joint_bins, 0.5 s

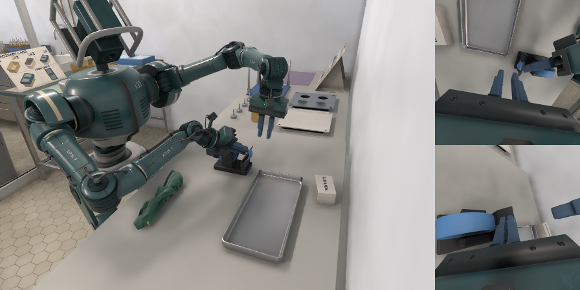R joints 68 7 -78 98 41 -50 152, 458 203 964, 41 75 -53, 65 17 74, 4. L joints 114 35 -108 75 -66 95 -38, 527 222 1038, -10 -3 -99, -96 -26 10, 18. Torso joints 354. Base. Camera 933 -485 1440, -57 67 -48, 77 63 -5

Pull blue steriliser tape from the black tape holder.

128 129 129 132 128 125 130 16 128 127 129 125 128 130 127 41 128 128 128 128
